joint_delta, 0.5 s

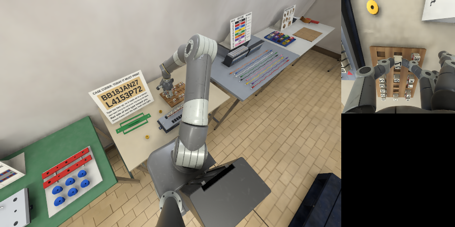R joints 40 50 28 94 -45 50 -17, 617 -197 83, 1 0 -100, 99 12 1, 15, tips 0 -21 175, 30 108 169, 0 18 177, -30 108 170. Torso joints 897. Base. Camera 0 122 872, 46 -26 -85, -50 -87 0

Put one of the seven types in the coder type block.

R527376526688525428571486t500509497i500489507m500488496r500490505 B500500500
